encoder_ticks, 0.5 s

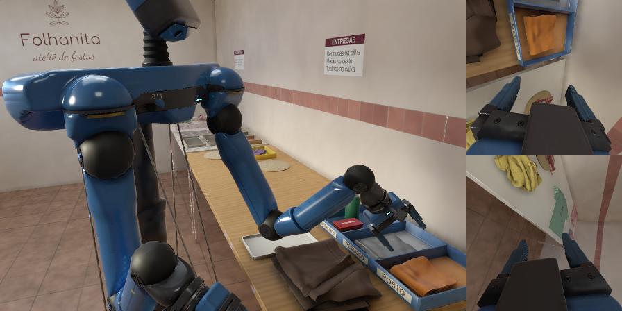R joints 22 -4 144 25 -87 -109, 492 -280 277, 84 12 -53, 53 8 85, 71. L joints -1 23 112 -26 -102 114, 612 302 246, 48 42 -77, 63 44 63, 94. Torso joints 675. Base. Camera 702 -623 720, -55 79 -28, 82 57 -4
2299,2004,3691,2334,1059,810,71,2035,2308,3325,1748,882,3347,94,675,0,0,2048

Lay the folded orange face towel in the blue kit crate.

2298,2003,3692,2334,1058,810,86,1986,2188,3577,1706,821,3280,94,675,0,0,2048
